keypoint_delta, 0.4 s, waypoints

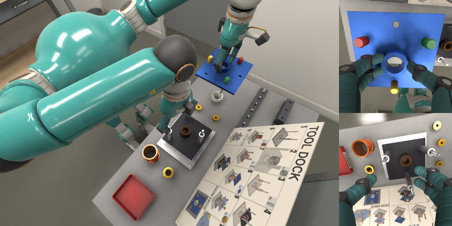R -2 416 194, 0 100 0, 69 0 73, 62, tips 0 -40 145, 12 39 146, -12 39 147. L 151 376 371, 0 100 0, -61 0 -79, 34, tips 0 26 144, 12 -26 147, -12 -25 146. Base. Camera 634, -5 88 47, 100 6 0

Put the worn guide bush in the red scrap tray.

R529557516500501496506500503t500500500i500500500 L499499500510499512492499488t500462481i500533485m500531487 B500500500
